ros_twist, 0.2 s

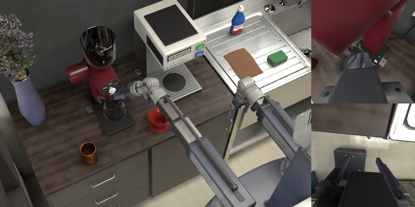R 465 -170 51, 0 0 -100, 0 -100 0, 80. L 786 329 128, 52 52 -68, 71 -70 0, 9. Camera -374 741 1856, 49 -27 -83, -47 -88 1

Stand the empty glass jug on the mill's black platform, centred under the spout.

right_twist: {linear: {x: 0.001, y: 0.001, z: -0.063}, angular: {x: 0.00, y: 0.00, z: 0.00}}
right_gripper: {position: 0.080}
left_twist: {linear: {x: 0.001, y: 0.000, z: -0.061}, angular: {x: 0.00, y: 0.00, z: 0.00}}
left_gripper: {position: 0.000}
